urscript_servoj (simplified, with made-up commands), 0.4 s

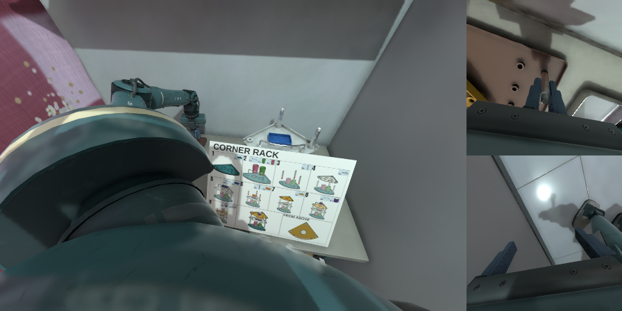R joints -14 24 -41 31 -129 8 -36, 32 -377 443, 1 -3 -100, -53 85 -3, 110. L joints 56 80 -83 50 -77 66 -163, 333 694 862, -1 0 -100, 77 -64 0, 15. Torso joints 457. Base. Head 52 46. Camera 80 64 1386, 43 55 -72, 78 -62 0
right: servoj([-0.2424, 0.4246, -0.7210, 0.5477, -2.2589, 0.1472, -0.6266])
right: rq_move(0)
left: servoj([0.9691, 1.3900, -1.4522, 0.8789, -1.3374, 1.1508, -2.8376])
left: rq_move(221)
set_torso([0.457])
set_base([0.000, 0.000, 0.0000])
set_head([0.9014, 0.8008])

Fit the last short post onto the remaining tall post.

right: servoj([-0.2419, 0.4247, -0.7220, 0.5471, -2.2573, 0.1473, -0.6273])
left: servoj([1.0688, 1.5165, -1.3868, 1.0894, -1.4441, 1.2788, -2.6642])
left: rq_move(255)
